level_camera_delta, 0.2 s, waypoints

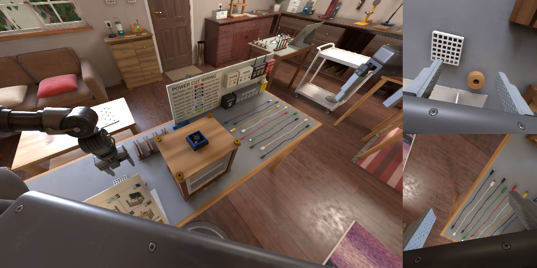R 449 221 309, 0 100 0, -98 0 21, 110. L -366 582 278, 1 100 -2, 83 0 56, 79. Base. Head 12 50. Camera 1453, 0 77 64, 100 0 0

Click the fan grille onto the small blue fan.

R500500500 L470535475502500501500 B500500500
